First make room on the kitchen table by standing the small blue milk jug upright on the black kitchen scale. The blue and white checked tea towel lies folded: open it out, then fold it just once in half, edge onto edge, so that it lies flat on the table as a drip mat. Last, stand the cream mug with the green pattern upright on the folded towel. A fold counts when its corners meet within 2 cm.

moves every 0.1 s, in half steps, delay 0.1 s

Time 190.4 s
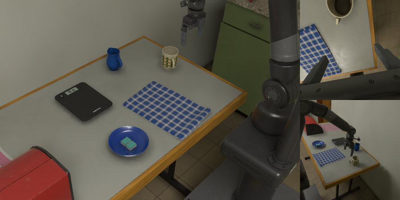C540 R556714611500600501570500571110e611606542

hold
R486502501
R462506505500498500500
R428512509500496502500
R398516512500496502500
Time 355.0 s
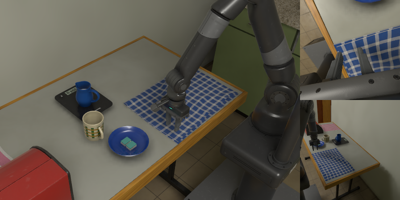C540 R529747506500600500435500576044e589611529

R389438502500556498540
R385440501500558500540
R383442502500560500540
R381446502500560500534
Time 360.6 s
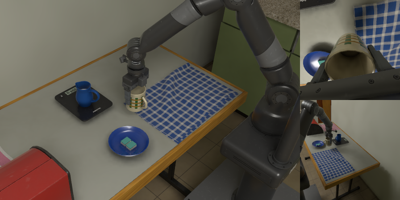C540 R499738537499600499561501579081e579616533

R595498561500494498500
R597498561500494498500
R597498561500494500500
R595498561500494500500
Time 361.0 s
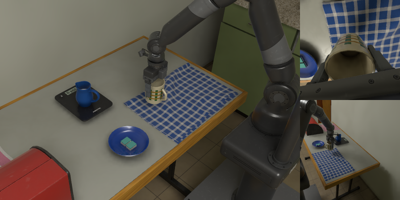C540 R518738550500600500558500582081e592610535

R596498563500494500500
R593500560500494498500
R585514553500494498500
R568530543500496500500
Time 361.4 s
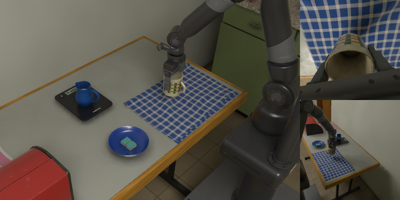C540 R538739563500600499554501584081e602607537

R543546526500498500500
R522552513
R507550504
R502538501
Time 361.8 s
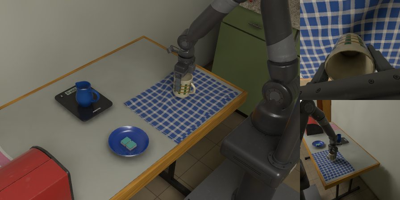C540 R546749568500600499553501585081e599609542

R500522498
hold
hold
hold
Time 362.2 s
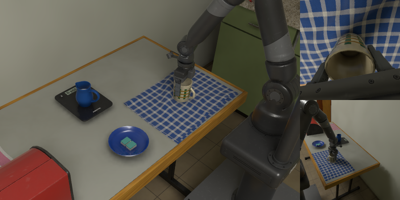C540 R546753568500600499553500585081e596611544

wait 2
R500502500
R500508500
R500510500
R500510500
R500510500
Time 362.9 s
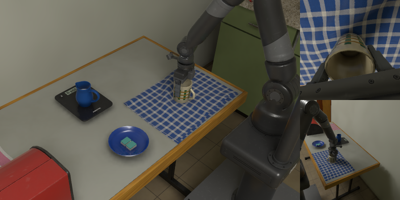C540 R546755568500600499553500585081e595611545

R500498500
hold
hold
hold
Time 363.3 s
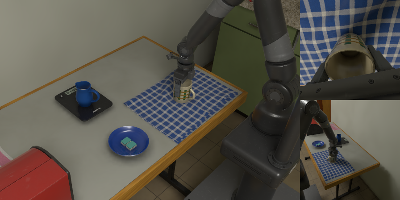C540 R546755568500600499553500585081e595611545

hold
hold
hold
R500500500500500500526
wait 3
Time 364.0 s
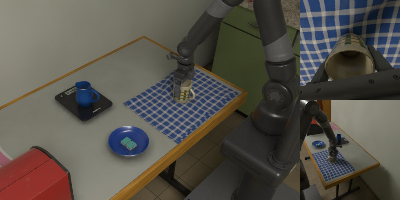C540 R546755568500600500553500585086e595611545

hold
hold
hold
hold
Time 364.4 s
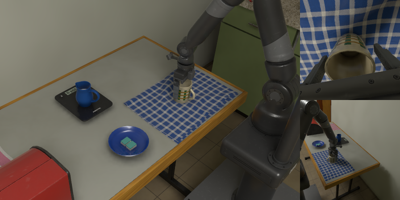C540 R546755568500600499553500585107e595611545

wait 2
R500478500
R500452500
R500420500
R500400500
R500388502
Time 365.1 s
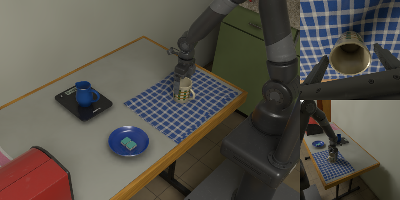C540 R546743568500600500553500585107e605606537

R500392500
R500414500
R500440500
R500470500
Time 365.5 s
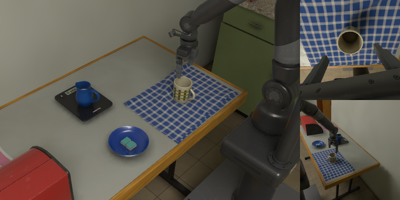C540 R546723568500600500553500585107e615602528

hold
R500500500
hold
hold
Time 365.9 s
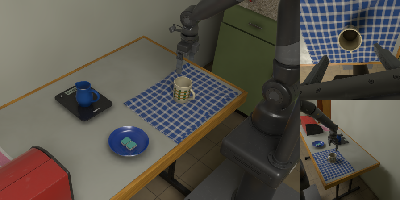C540 R546720568500600499553501585107e616602527

hold
hold
hold
hold
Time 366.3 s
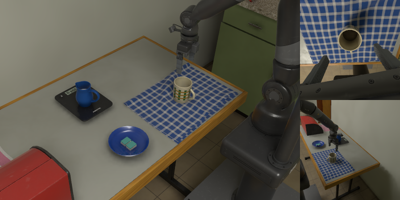C540 R546720568500600499553501585107e616602527

hold
hold
hold
hold
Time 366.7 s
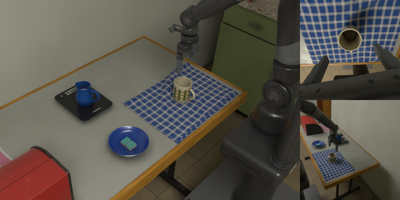C540 R546720568500600499553501585107e616602527

done
